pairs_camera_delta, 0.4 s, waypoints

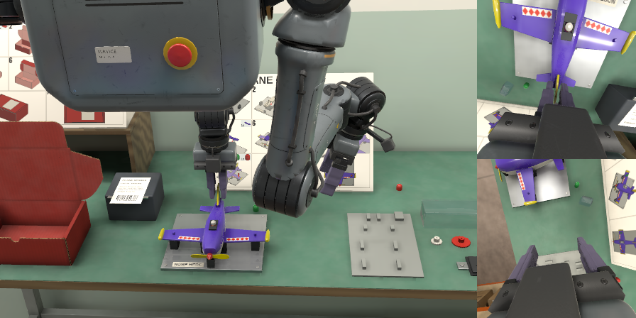R 198 43 1464, -29 81 51, 9 -51 86, 80. L -48 77 1557, 5 87 49, -99 0 11, 16. Base. Camera 1737, -5 -86 -50

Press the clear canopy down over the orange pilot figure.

R: position x=-49 y=-11 z=+64 rotation rx=-0.3 ry=-17.9 rz=-19.9 grip=-39 | L: position x=-13 y=-42 z=-30 rotation rx=-1.8 ry=-5.8 rz=-3.6 grip=+40 | base forward=+0 left=+0 turn_left=+0.0
